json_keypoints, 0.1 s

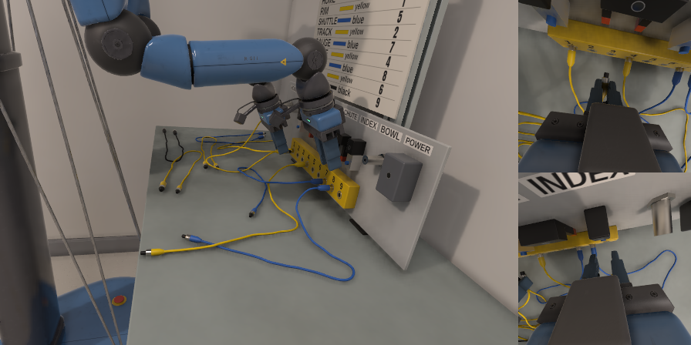R 586 -201 142, 43 0 -91, 0 -100 0, 26. L 557 26 93, 43 0 -90, 0 -100 -1, 13. Base. Camera 241 -778 362, 28 88 -38, 96 -26 12
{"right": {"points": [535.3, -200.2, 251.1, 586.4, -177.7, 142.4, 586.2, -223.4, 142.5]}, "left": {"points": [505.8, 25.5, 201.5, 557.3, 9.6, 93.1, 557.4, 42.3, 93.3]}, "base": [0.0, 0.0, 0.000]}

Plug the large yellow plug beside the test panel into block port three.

{"right": {"points": [535.2, -200.1, 251.1, 586.3, -177.5, 142.5, 586.1, -223.2, 142.5]}, "left": {"points": [519.5, 21.7, 185.3, 571.2, 11.7, 77.0, 571.3, 31.7, 77.0]}, "base": [-0.1, 0.1, 0.000]}
